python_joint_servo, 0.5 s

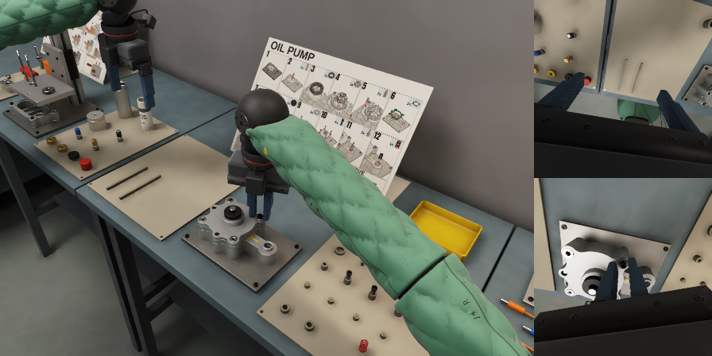R joints 82 29 -74 108 -93 104 53, 703 -4 854, 0 0 -100, 43 -90 0, 17. L joints 97 62 -77 110 100 -107 50, 699 361 982, -1 0 -100, 0 -100 0, 110. Torso joints 456. Base. Camera 251 -380 1388, 62 50 -61, 64 -77 3
right.servo_j([1.438, 0.507, -1.289, 1.893, -1.622, 1.808, 0.919])
right.gripper.move(0.017)
left.servo_j([1.692, 1.075, -1.345, 1.921, 1.738, -1.863, 0.879])
left.gripper.move(0.110)
torso.move(0.456)
base.move(0.000, 0.000, 0.000)

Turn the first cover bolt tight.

right.servo_j([1.445, 0.510, -1.298, 1.893, -1.619, 1.797, 0.286])
